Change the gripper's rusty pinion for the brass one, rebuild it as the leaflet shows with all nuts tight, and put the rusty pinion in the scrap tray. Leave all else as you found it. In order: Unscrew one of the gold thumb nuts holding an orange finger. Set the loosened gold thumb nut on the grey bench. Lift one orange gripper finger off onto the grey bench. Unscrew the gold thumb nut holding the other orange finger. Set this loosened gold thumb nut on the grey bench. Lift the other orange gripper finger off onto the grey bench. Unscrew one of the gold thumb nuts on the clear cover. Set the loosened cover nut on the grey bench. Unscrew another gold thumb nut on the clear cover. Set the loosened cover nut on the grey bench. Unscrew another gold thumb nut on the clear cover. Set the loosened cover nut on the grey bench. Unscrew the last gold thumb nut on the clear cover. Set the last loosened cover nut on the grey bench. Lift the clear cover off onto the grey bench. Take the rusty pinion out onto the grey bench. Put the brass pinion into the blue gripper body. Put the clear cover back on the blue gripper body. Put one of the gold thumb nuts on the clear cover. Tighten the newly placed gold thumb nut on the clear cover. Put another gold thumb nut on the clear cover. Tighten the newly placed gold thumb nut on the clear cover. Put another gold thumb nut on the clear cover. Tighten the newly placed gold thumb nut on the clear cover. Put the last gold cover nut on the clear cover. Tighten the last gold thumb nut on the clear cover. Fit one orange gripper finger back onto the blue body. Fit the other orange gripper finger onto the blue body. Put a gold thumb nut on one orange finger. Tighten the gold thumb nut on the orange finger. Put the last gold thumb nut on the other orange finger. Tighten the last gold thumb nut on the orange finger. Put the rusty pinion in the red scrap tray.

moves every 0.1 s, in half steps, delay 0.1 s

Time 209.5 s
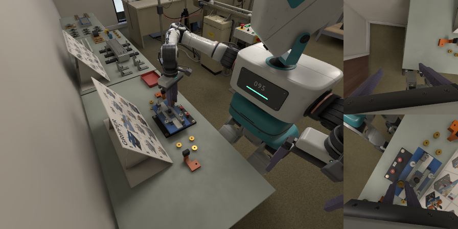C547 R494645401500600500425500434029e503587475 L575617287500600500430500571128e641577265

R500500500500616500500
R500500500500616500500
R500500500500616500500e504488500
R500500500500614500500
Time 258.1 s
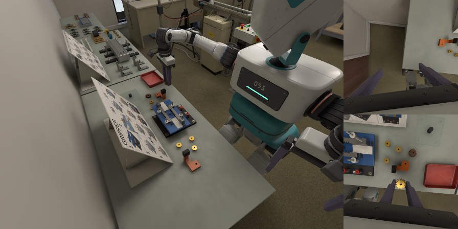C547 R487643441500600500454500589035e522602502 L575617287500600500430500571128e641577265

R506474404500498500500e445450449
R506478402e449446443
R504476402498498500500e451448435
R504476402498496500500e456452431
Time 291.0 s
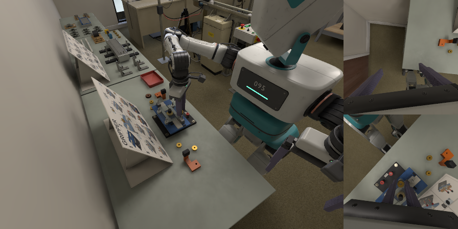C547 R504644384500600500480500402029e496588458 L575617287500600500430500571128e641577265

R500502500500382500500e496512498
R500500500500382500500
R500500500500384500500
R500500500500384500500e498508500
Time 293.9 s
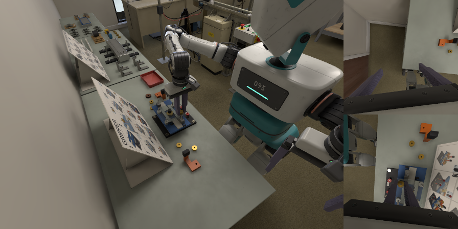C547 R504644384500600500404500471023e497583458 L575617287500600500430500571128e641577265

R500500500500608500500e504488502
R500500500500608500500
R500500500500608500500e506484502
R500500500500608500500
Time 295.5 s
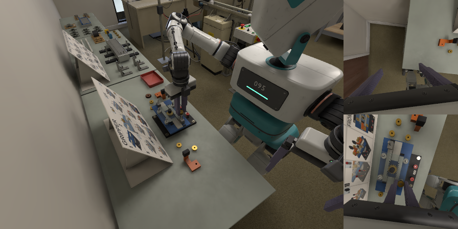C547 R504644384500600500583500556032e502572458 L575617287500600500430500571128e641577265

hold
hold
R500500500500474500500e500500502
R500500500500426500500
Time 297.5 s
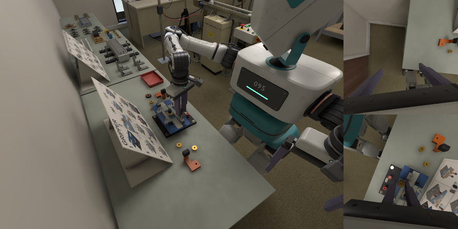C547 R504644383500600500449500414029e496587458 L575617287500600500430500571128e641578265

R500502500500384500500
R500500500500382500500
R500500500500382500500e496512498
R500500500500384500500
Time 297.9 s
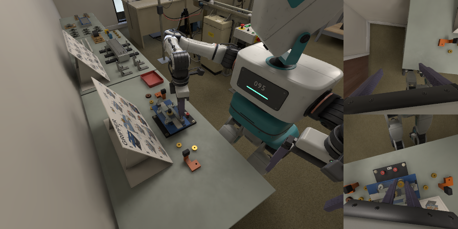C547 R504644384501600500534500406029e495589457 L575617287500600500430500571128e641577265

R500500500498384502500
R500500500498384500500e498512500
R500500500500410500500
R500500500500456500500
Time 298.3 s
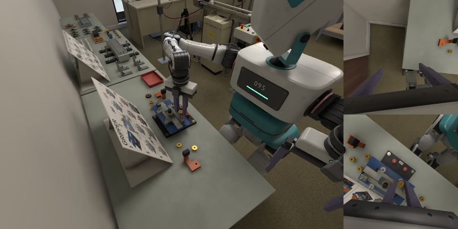C547 R504644384500600500591500459029e495592457 L575617287500600500430500571128e641577265

hold
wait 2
R500500500500500500471
hold
hold
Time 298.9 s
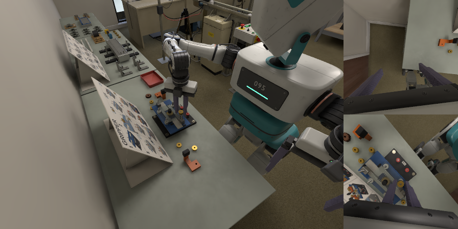C547 R504644384500600499593499464029e495592457 L575617287500600500430500571128e641577265

hold
hold
hold
R500500500500526500500
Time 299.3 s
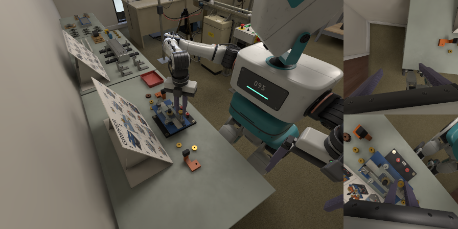C547 R504644384500600499593500464022e495592457 L575617287500600500430500571128e641577265

R500500500500568500500
R500500500500598500500e504484502
R500500500500606500500
R500500500500608500500
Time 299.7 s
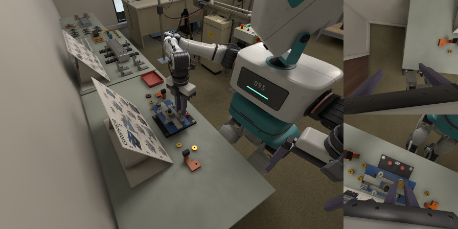C547 R504644384500600499553499415022e495590458 L575617287500600500430500571128e641577265

R500500500502608500500e504484500
R500500500500608500500
R500500500500608500500
R500500500500608500500
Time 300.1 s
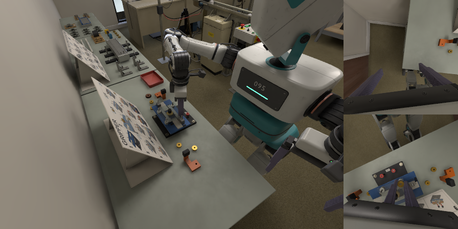C547 R504644384500600500475500403022e496587458 L575617287500600500430500571128e641578265

R500500500500608498500e504486502
R500500500500608498500
R500500500500608500500
R500500500500608500500e506482500
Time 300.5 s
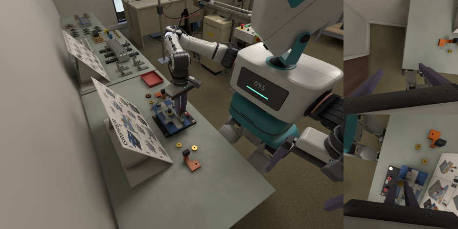C547 R504644384500600499412500453022e497585458 L575617287500600500430500571128e641577265

R500500500500608500500
R500500500500608500500
R500500500500608498500e506484500
R500500500500608498500
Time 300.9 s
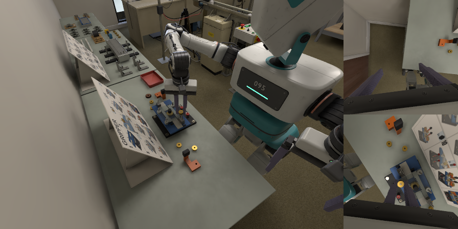C547 R504644384500600500405500532022e498581459 L575617287500600500430500571128e641577265

R500500500500608500500
R500500500500608500500e506484500
R500500500500608498500
R500500500500608498500
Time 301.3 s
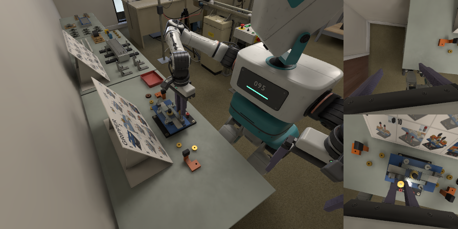C547 R504644384500600500468500595022e499578459 L575617287500600500430500571128e641577265

R500500500500608500500e508482500
R500500500500608500500
R500500500500608500500
R500500500500608500500e510480500
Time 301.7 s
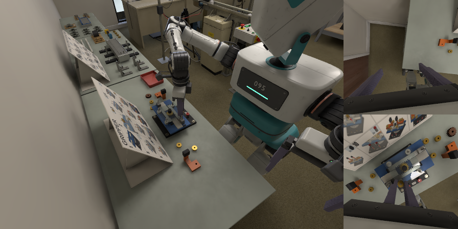C547 R504644384500600500538500592022e501575459 L575617287500600500430500571128e641577265

R500500500500608500500
R500500500500582500510
R500500500500540500506
hold
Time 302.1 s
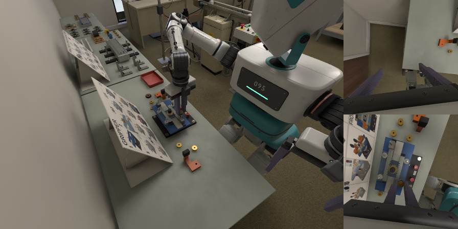C547 R504644384500600500583500556022e502572459 L575617287500600500430500571128e641577265

hold
hold
hold
R500500500500472500500
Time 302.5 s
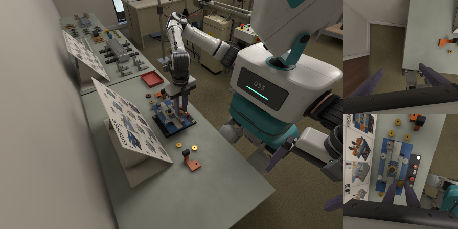C547 R504644384500600500583500556028e502572459 L575617287500600500430500571128e641577265

R500500500500426500500e496508502
R500500500500394500500
R500500500500384500500
R500500500500384500500e492518502
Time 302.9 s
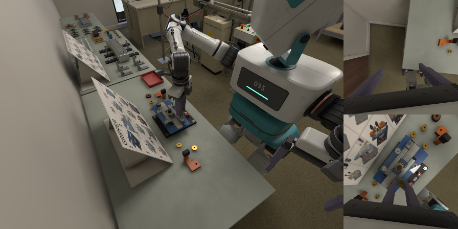C547 R504644384500600500528500596028e500575459 L575617287500600500430500571128e641577265

R500500500500384500500
R500500500500382500500
R500502500500382500500e492516500
R500500500500384500500
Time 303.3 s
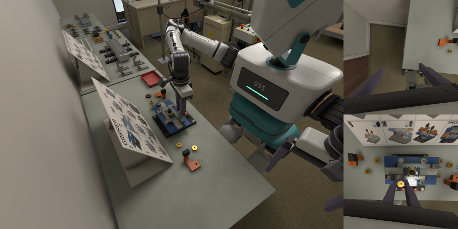C547 R504645384500600500443500582028e499579459 L575617287500600500430500571128e641577265

R500500500500384500500
R500500500500382500500e496514498
R500500500500382502500
R500498500500382502500
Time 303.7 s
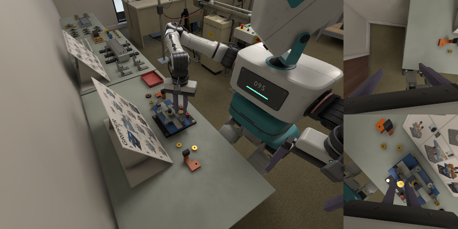C547 R504644383500600500400500496028e497582459 L575617287500600500430500571128e641578265

R500500500500384500500e494514496
R500500500500384500500
R500500500500382500500e496510498
R500500500500382500500
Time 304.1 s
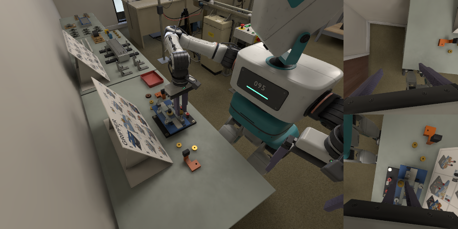C547 R504644384500600500431500427028e496585458 L575617287500600500430500571128e641577265

R500500500500384500500
R500500500500384502500e496512498
R500500500500382502500
R500500500500382500500
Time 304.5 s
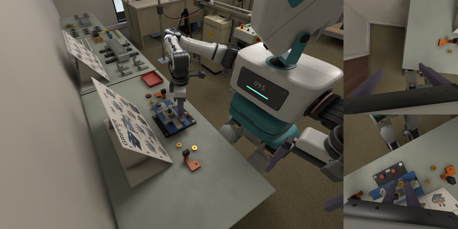C547 R504644384500600500524500403028e495589457 L575617287500600500430500571128e641577265

R500502500500384500500e498510500
R500500500500384500500
R500498500500382500500
R500500500500410500500
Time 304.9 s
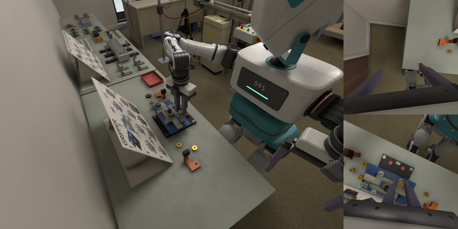C547 R504644384500600500585500448028e495592457 L575617287500600500430500571128e641577265

R500502500500458500500
hold
hold
R500500500500500500472
hold
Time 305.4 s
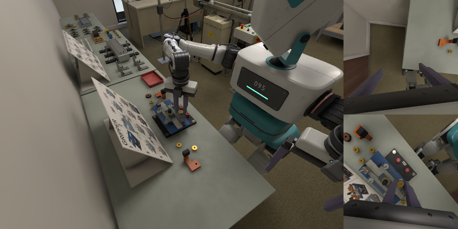C547 R504644384500600500594500465028e494593457 L575617287500600500430500571128e641577265

hold
hold
R500500500500508500500e502492502
R500500500500546500500e504486504
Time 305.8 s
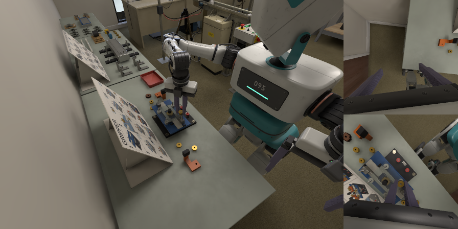C547 R504644384500600500593500464021e494592457 L575617287500600500430500571128e641577265

R500500500500586500500
R500500500500604498500
R500500500500606500500
R500500500500606500500e504484504
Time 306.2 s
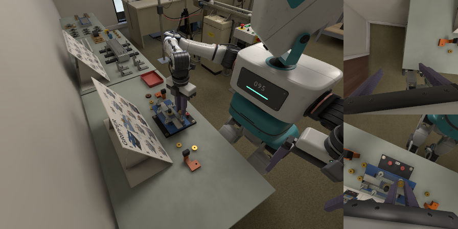C547 R504644384500600500554500416021e495590457 L575617287500600500430500571128e641578265

R500500500500608500500
R500500500500608500500
R500500500500606500500e504488502
R500500500500606500500
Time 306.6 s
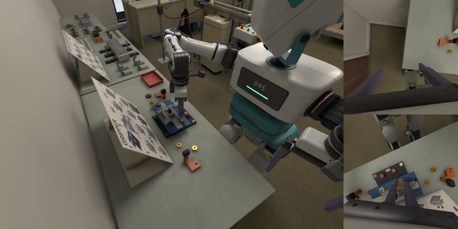C547 R504644384500600500467500406021e496587458 L575617287500600500430500571128e641577265

R500500500500608500500
R500500500500608500500e504486502
R500500500500608500500
R500500500500608500500e506484502
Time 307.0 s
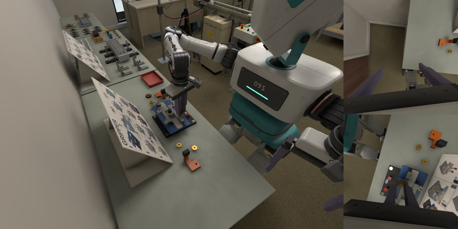C547 R504644384500600500413500451021e497584458 L575617287500600500430500571128e641577265

R500500500500606500500
R500500500500606500500
R500500500500608500500e506482502
R500500500500608500500
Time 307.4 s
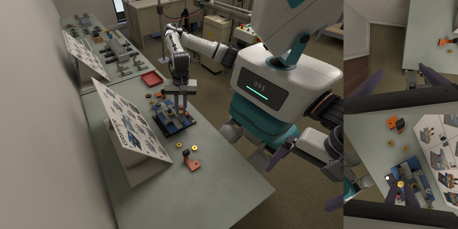C547 R504644383500600500404500529021e498581458 L575617287500600500430500571128e641577265

R500500500500608500500
R500500500500608500500e506484502
R500500500500608500500
R500500500500608500500
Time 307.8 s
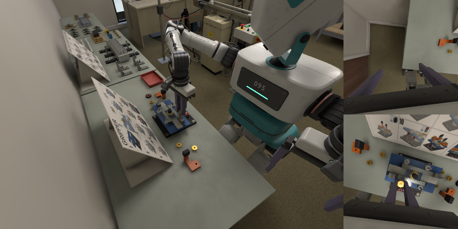C547 R504644384500600500456500590021e499578459 L575617287500600500430500571128e641577265

R500500500500608500500e508482502
R500500500498610500500
R500498500498604500500
R500498500500564498500
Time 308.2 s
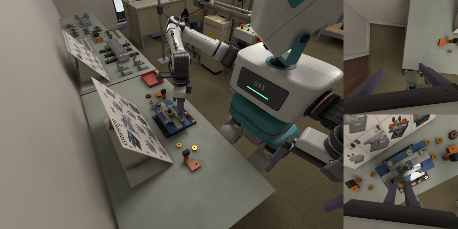C547 R504645384500600500534500594022e501575459 L575617287500600500430500571128e641577265

R500500500500524498500
hold
hold
R500500500500534500500e506486498
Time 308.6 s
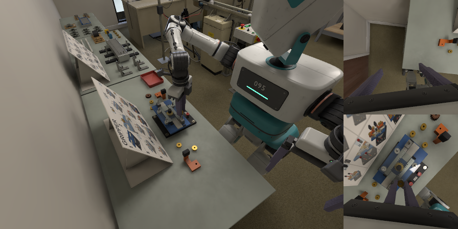C547 R504644384501600500550500587022e501574459 L575617287500600500430500571128e641577265

R500500500500560500500
R500500500500544500500
hold
hold
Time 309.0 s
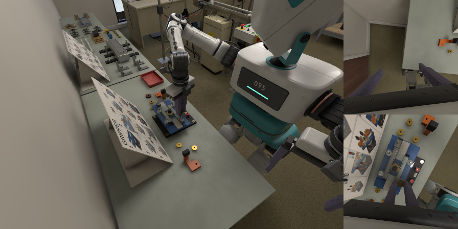C547 R504644383501600499572500569023e502572459 L575617287500600500430500571128e641577265

R498500500500502500510
R498500500500502500506
hold
hold
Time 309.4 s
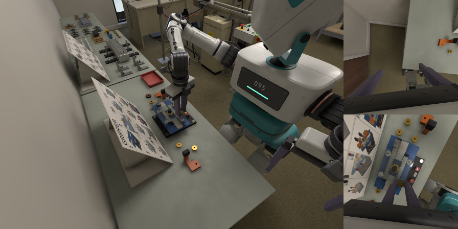C547 R503645383501600499573500569033e502572459 L575617287500600500430500571128e641577265

hold
hold
R502496500
R502480500
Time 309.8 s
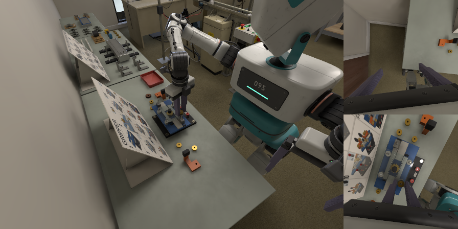C547 R504644384501600499573500569029e502572459 L575617287500600500430500571128e641577265

R496464504502494500507
R474464519502464502500
R451472535500430500500
R437480549500410498500e501526540
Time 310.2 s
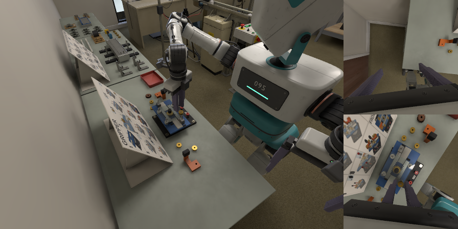C547 R498637387500600500552500586029e502573463 L575617287500600500430500571128e641577265

R429482552500402500500e503526538
R427482552500398502500e503526534
R427484554500398502500e503522528
R427484554502398502500
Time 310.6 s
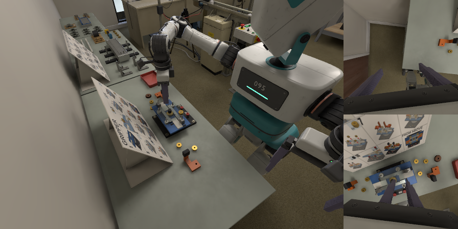C547 R482633399501600499479501598036e503579471 L575617287500600500430500571128e641577265

R429486552502398502500
R433498549502398500500
R441516545502398502500
R457548531500400502500e500524514
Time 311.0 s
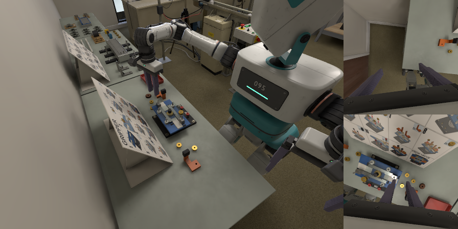C547 R468633410501600500417501556036e503584474 L575617287500600500430500571128e641577265

R476570517500404502500e500526514
R488568508500420502500e500528514
R492556504500440502500e500522510
R496554502500468502500
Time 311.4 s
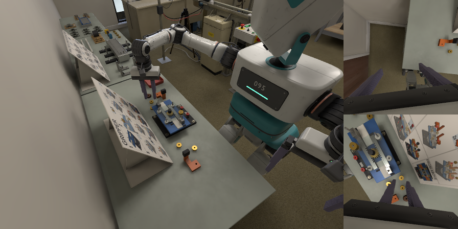C547 R464647413500600500400500499036e502590476 L575617287500600500430500571128e641577265

R500556500500490500500
R500550500
R500540500
R500524500
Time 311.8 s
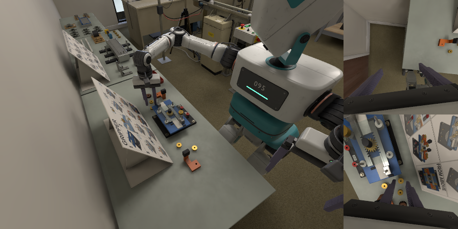C547 R464658413501600500400501494036e502594477 L575617287500600500430500571128e641577265

hold
hold
hold
R500510500
R500520500
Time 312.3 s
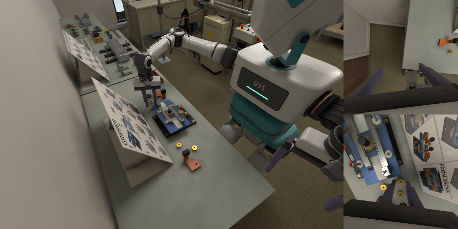C547 R464659413500600500400500494036e502594477 L575617287500600500430500571128e641577265

R500526500
R500524500
R500514500
hold
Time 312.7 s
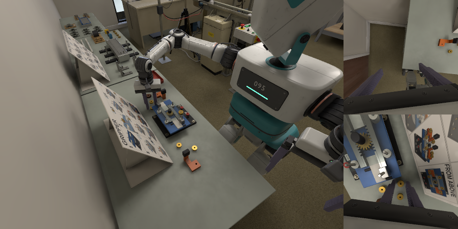C547 R464664413501600500400501494036e502596477 L575617287500600500430500571128e641577265

hold
R500500500500500502464
hold
R500500500500500500500
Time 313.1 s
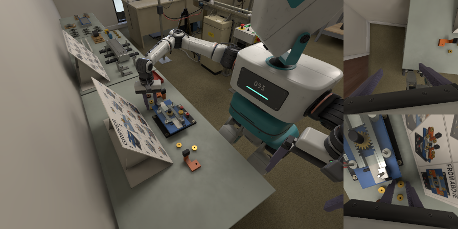C547 R464664413500600500400500494032e502596478 L575617287500600500430500571128e641577265

hold
hold
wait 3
R500480500
R500460500500494500500
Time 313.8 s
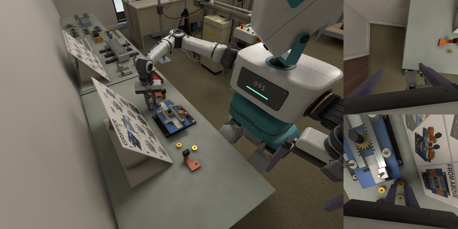C547 R464664413500600500400500494022e502595478 L575617287500600500430500571128e641577265

R500446500500464500500e502476496
R500442498500430500500
R502436496500410500500
R504434496502402500500
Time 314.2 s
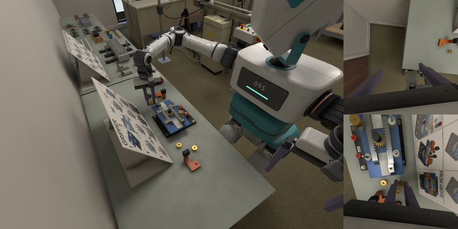C547 R464652412500600500409500459022e502591477 L575617287500600500430500571128e641577265

R506434490502400500500
R510438480500400500500e496476482
R519448468500400500500e495474476
R525460459500400500500e491480470
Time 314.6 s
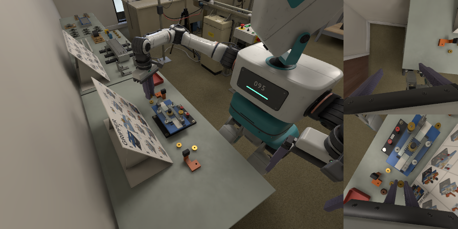C547 R466638409500600500462500408022e501587473 L575617287500600500430500571128e641577265

R529478449500400500500e489486466
R531492443500400500500
R531502445500402500500
R529508449500406498500
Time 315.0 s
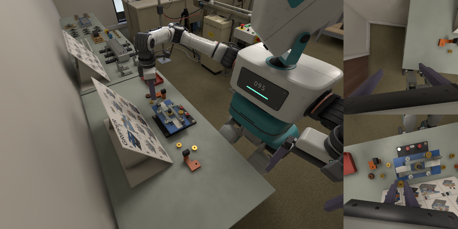C547 R472634398500600500536501407022e499585465 L575617287500600500430500571128e641577265

R521518464500420498500e491504476
R510524480498440500500e496504492
R504522492498468500500e498510502
R500518500e498510502
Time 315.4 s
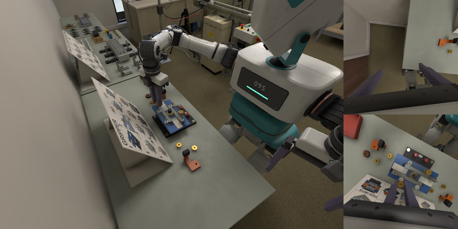C547 R476638391500600500579500438022e497586461 L575617287500600500430500571128e641577265

R500510500
hold
R500500500
hold
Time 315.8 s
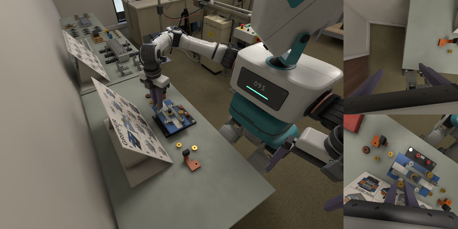C547 R476640391500600500579500439022e497587462 L575617287500600500430500571128e641577265

hold
R500504500
R500510500
R500514500
R500514500
R500516500
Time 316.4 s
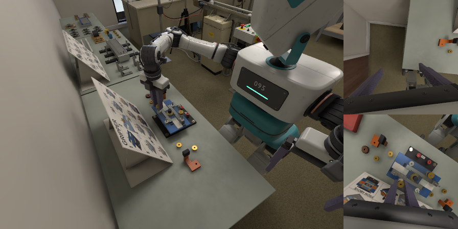C547 R476642391500600500579500439022e497588462 L575617287500600500430500571128e641577265

R500514500
R500508500
hold
hold
